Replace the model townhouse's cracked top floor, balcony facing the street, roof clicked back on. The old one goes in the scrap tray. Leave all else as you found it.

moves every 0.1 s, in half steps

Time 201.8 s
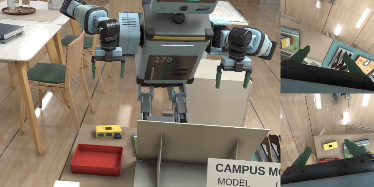C525 R473652608500600500599500513110e425592668 L603650591500600500599500513110e650622646

hold
B501498500
B505493500
B511487500
B516480500
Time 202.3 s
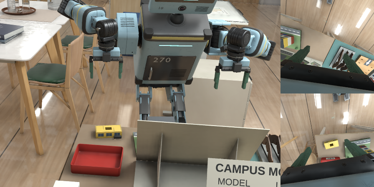C525 R470652604500600500599500513110e423592666 L600649588500600500599500513110e647622643

B520475499
B524471499
B526468499
B528466500
B528465500
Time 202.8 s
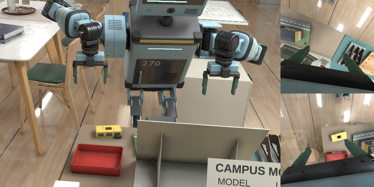C525 R454652589500600500599500512110e409592651 L585650571500600500599500512110e633622628

B527466500
B524469499
B521473499
B518478500
B514484500
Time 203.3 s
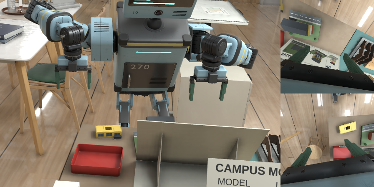C525 R440652575500600500599500512110e394592637 L571650558500600500599500512110e618622614

B508490500
hold
hold
hold
hold
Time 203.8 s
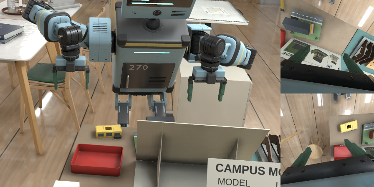C525 R439652574500600500599500512110e392592635 L570650557500600500599500512110e616622611

hold
hold
hold
hold
L498500500500498500500
L494500499500494500500e500490502
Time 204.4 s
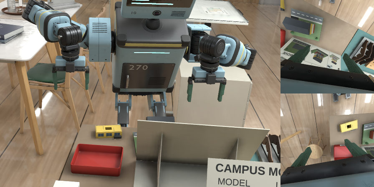C525 R439652574500600500599500512110e392592634 L569650556500600500599500513110e616622611

L490500501500490500500
L486500502500484500497e496486499
Re500504500 L481504503500480500500e494482501
L477500503500476500500e492474501
L471500504500472500500e488472500
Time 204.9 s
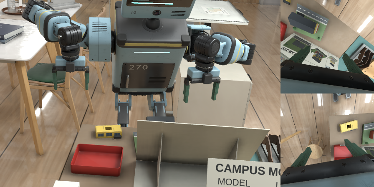C525 R439652574500600500599500512110e392592634 L564650557500600500595500531107e615617611

L467504503500468500497e484478498
L465506501500466500507
L465504501500466502500
L467508501500466500500
L467508501500464500496
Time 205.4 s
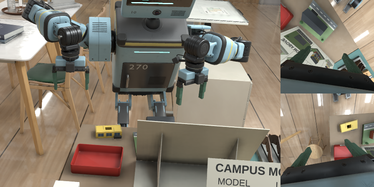C525 R439652574500600500599500512110e392591634 L555651557500600500580500560104e610615610

L465506503500464500500e480494495
L465508503500464500495
L467508505500466500500
L467510505500466500500
L467510505500464500500
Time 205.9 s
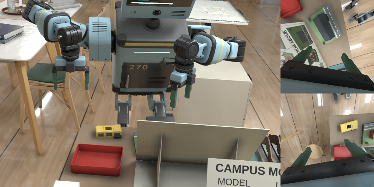C525 R439652574500600500599500512110e392591634 L546654559500600500556500583098e604614608

L467512505500464500496
L467514503500464502500
L469514502500466502500
L471516502500466500500
L471516502500464500496
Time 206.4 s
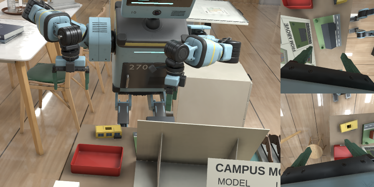C525 R439652574500600500599500512110e392591634 L538658559500600500525500597090e598615606

L473518504500464500500
L475522504500466500500
L477524505500466500500
L479522505500468500497
L483522504500476500507
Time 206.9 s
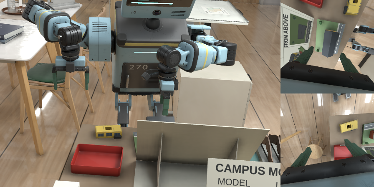C525 R439652574500600500599500512110e392591634 L531663561500600500494500600087e594617605

L487522504500486500500
L493520503498494500500
L497516504498498500500
L497510504
L498506502500500500503
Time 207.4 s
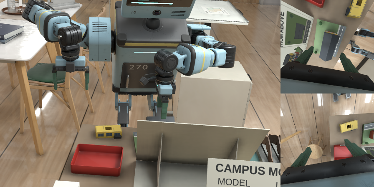C525 R439652574500600500599500512110e392591634 L530668562500600500489500599090e594619605

hold
L500502500502500500496
hold
L500500500500500500500
hold
hold
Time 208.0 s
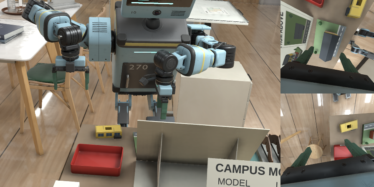C525 R439652574500600500599500512110e392591634 L530668562500600500489500599086e593620605

L502506500500500500497
L502512500500500500492e504498501
L502520502
L500524502500500500495
L500528502
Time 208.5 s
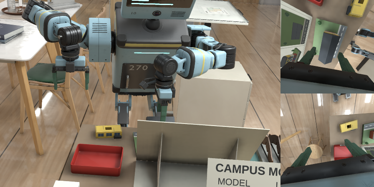C525 R439652574500600500599500512110e392592635 L530673562500600500489500599073e594621604

L500530500500500500495
L500528500
L500524502
L500520502
L500516502
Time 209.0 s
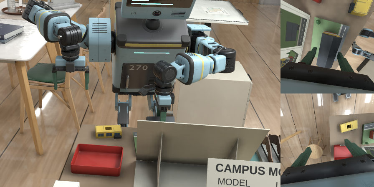C525 R439652574500600500599500512110e392592634 L530679562500600500489500599068e595624604

hold
L500502500500500500503
hold
L500500500500500500497
hold
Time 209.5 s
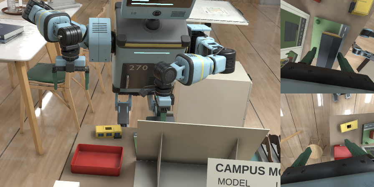C525 R439652574500600500599500512110e392592634 L530680562500600500489500599066e595625604

hold
hold
L500498502500500500494
L500498502500500500478
hold
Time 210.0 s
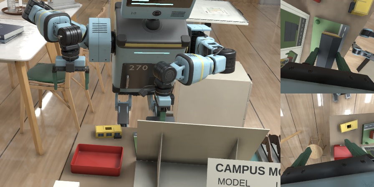C525 R439652574500600500599500512110e392592634 L530680563500600500489500599056e595625604

hold
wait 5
L500498500
L500496500
L500494500
L500492500
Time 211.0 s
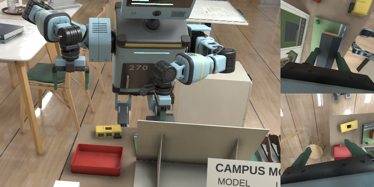C525 R439652574500600500599500512110e392592634 L530679563500600500489500599055e595624604

L500490500
L500490500
L500492500
L500492498
L500494498
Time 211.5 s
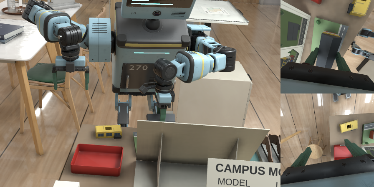C525 R439652574500600500599500512110e392592634 L530677562500600500489500599055e595623604

L498494500
hold
hold
hold
L502490500
L508480501
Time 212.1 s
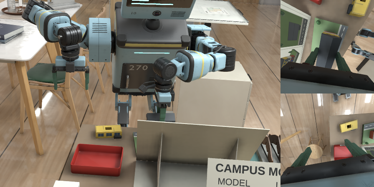C525 R439652574500600500599500512110e392592634 L530675562500600500489500599055e594623604

L524472503
L542470506
L561474511
L573480513
L577484511
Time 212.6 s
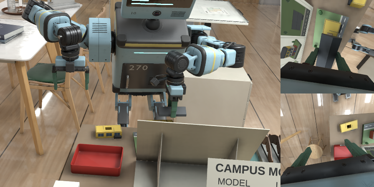C525 R439652574500600500599500512110e392592634 L542669564500600500489500599055e606619608

L577486511
L575490511
L577490511
L579490512e560494535
L581490512
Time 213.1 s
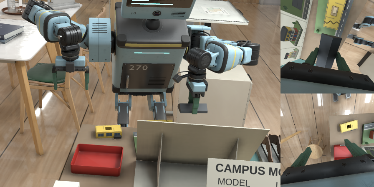C525 R439652574500600500599500512110e392592634 L563665567500600500489500599055e623619616

L581494514
L577498513
L571502510
L561502509
L544500506
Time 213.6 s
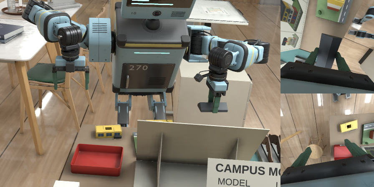C525 R439652574500600500599500512110e392592635 L583665570500600500489500599055e637620625

L528498504
hold
L504500501
hold
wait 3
R496500499498500498500
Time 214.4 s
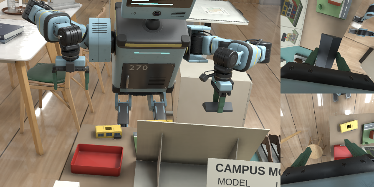C525 R439652574500600500599500512110e392592634 L587665571500600500489500599055e639621627

R492502497497502495500
R488504496495502493500e490504513
R487504494495502493500
R485504494493502491500e483510520
R481506493492502489500
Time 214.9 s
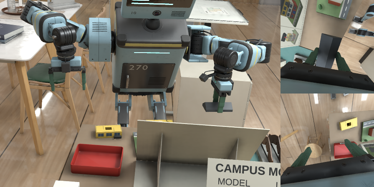C525 R436653572506600495599494511110e389594638 L587665571500600500489500599055e639620627

R479508493490502486500e476520529
R481510491486502484500e475522531
R483512489484502484500e473528532
R484514488484500482500e473538530
R486516486483500479500e473544530
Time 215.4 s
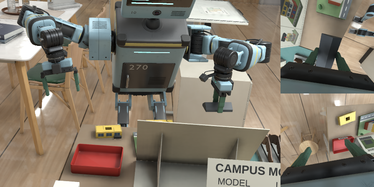C525 R431656570521596483598481511110e382602646 L587665571500600500489500599055e639620627

R490518484481500477500e473550530
R497520481481498475500e474554527
R505522480479496475500e477562521
R511518477477496474500e481566519
R520516477477496474500e486570512
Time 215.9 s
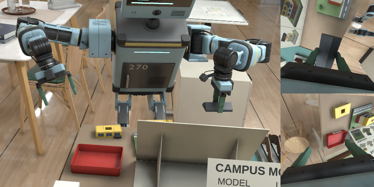C525 R431661565542584467590462519110e375617653 L587665571500600500489500599055e639620627

R528512476477494474500e489572506 L500498500
R538508475477492476500
R546506472477490476500
R553502471477488478500e505572482
R559494472477486480500e510550475
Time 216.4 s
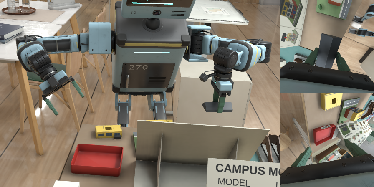C525 R442664558563564455578448536110e374638651 L587665571500600500489500599055e639620627

R562488477478484483500e513546469
R564488479484482488500e518550460
R559482480485480492500e523542453
R561478483484476496500e526534449
R567478485484474500500e530528444
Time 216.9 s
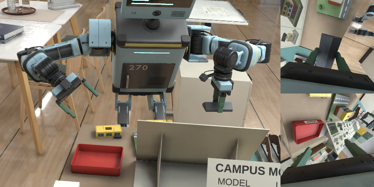C525 R459659552577549459564449558110e380650640 L587665571500600500489500599055e639621627

R572476488484474502500e535520438
R582482492488472502500e540514435
R590492495491468505500e547510426
R597502500495466509500e558506420
R606512507498464516500e567498417
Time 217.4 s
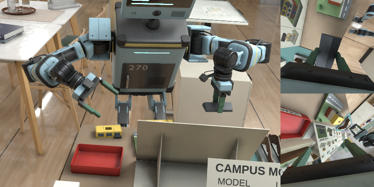C525 R482656550584549477546458578110e392654621 L587665571500600500489500599055e639621627

R609518514499462520500e575486416
R606520520500462524500e580478421
R600516523498462526500e581468427
R591514525494464529500e582458435
R581514528493466531500e583452443
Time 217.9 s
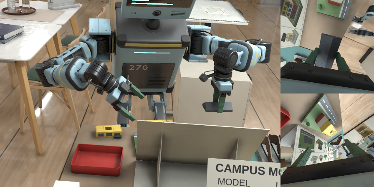C525 R510661555573568505524468592110e413647600 L587665571500600500489500599055e639620627

R569510526491468533500e582446451
R557508525489470535500e579442459
R547506521489472535500e575440469
R538504518487476534500
R531500513487478534500e571442484
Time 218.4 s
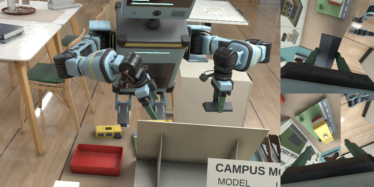C525 R525663561545588514505482598110e434632590 L587665571500600500489500599055e639620627

R523498509487480532500e566440489
R517496507485484530500
R511496506486488528500e551452497
R508492501488488527500
R504490499488490525500e544458504
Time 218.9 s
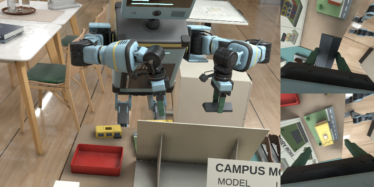C525 R529662563517598508494493600110e450619588 L587665571500600500489500599055e639621627

R504492499489492521500
R502492498491494517500e529470506
R500494500494496513500
R500492498495498509500
R500496500497498506500
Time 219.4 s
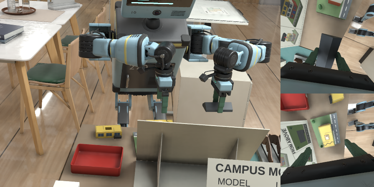C525 R530660562502600501490499599110e457612590 L587665571500600500489500599055e639620627

R500498500497498504500
hold
hold
R500508500500502500497
R500516500500502500490
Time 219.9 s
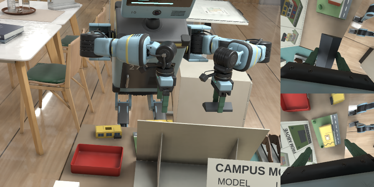C525 R530660562500600500489500599107e458611590 L587665571500600500489500599055e639620627

R498526502e498506498
R498534502500500500492
R500540500
R500544500500500500493
R502546500
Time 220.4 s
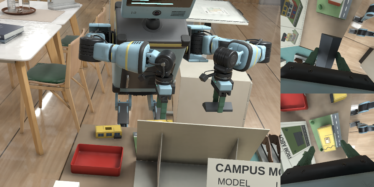C525 R529670562500600500490500599085e457615589 L587665571500600500489500599055e639620627

R502546500500500500492
R502546500
R504544501500500500493e502514498
R502542500
R500536500500500500497
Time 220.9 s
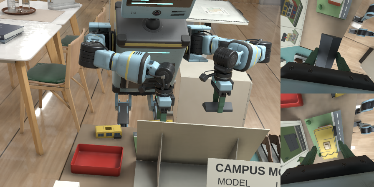C525 R530682562500600500490500599070e458621588 L587665571500600500489500599055e639620627

R498528500
R498520500
hold
R500502500
hold
hold
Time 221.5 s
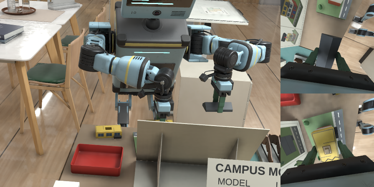C525 R530686562500600500490500599067e457624588 L587665571500600500489500599055e639620627

R500500500500500500477
hold
hold
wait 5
R500496500
R500492500
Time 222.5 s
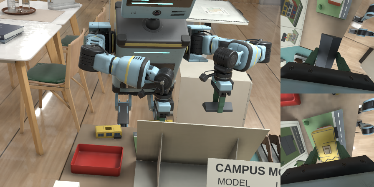C525 R530686562500600500490500599055e457623588 L587665571500600500489500599055e639620627

R500486500
R500484502
R500480500
R500476500
R500474500
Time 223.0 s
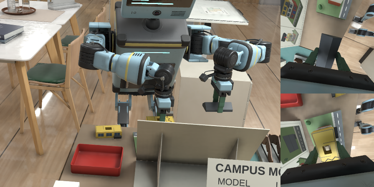C525 R530681562500600500490500599055e457621588 L587665571500600500489500599055e639620627

R502472500
R502468500
R498464500
R489462494
R479464489e485478504
